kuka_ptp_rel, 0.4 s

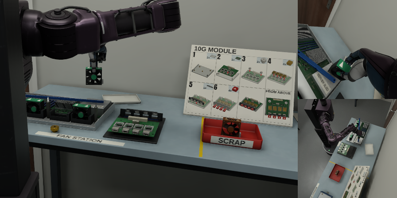R joints 110 62 -115 122 60 -60 66, 490 -203 177, 0 0 -100, 100 8 0, 20, tips 12 23 104, 20 55 105, 5 56 105, -8 35 48, -18 34 43. Torso joints 705. Base. Camera -673 -311 447, 95 -9 -31, -7 -100 5

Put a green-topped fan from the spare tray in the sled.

PTP_REL {A1 -0.01, A2 -8.85, A3 1.56, A4 -0.39, A5 -0.77, A6 -6.73, A7 12.65}
GRIP(4.9)
